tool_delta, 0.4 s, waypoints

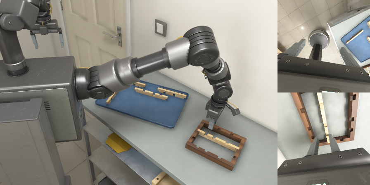R 346 843 828, 0 100 0, -55 0 -83, 32. L -427 598 1110, 0 100 0, 99 0 13, 110. Base. Camera 938, 1 62 78, 100 -1 0

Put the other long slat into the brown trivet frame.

R345453498500500491500 L500500500 B500500500
